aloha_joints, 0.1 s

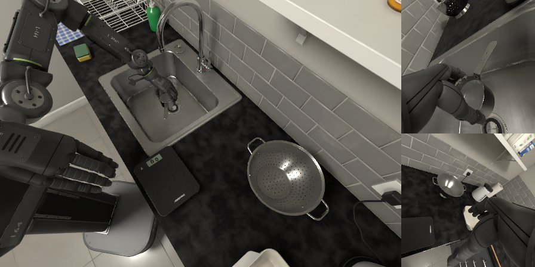R joints 155 11 -98 105 -64 81 -89, 342 67 1324, 0 0 -100, 100 0 0, 81, tips 13 -10 103, 18 89 104, 3 89 105, -11 90 102, -24 88 86. L joints 37 112 -86 109 -20 12 98, 300 517 914, 0 1 -100, -96 27 0, 73, tips 12 -1 106, 18 -87 104, 3 -85 105, -11 -82 102, -23 -83 88. Torso joints 780. Camera 544 4 1609, -7 45 -89, 99 14 -1
[0.645, 1.954, -1.504, 1.900, -0.341, 0.218, 1.710, 0.90, 0.012, -0.001, 0.106, 0.018, -0.087, 0.104, 0.003, -0.085, 0.105, -0.011, -0.082, 0.102, -0.023, -0.083, 0.088, 2.698, 0.186, -1.710, 1.840, -1.121, 1.411, -1.558, 1.00, 0.013, -0.010, 0.103, 0.018, 0.089, 0.104, 0.003, 0.089, 0.105, -0.011, 0.090, 0.102, -0.024, 0.088, 0.086, 0.780]

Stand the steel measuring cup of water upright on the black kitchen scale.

[0.468, 2.072, -1.271, 2.079, -0.386, 0.222, 1.812, 0.72, 0.011, -0.017, 0.107, 0.018, -0.082, 0.105, 0.003, -0.074, 0.105, -0.011, -0.080, 0.103, -0.023, -0.084, 0.088, 2.698, 0.186, -1.711, 1.841, -1.122, 1.409, -1.557, 1.00, 0.013, -0.010, 0.103, 0.018, 0.089, 0.104, 0.003, 0.089, 0.105, -0.011, 0.090, 0.102, -0.024, 0.088, 0.086, 0.780]
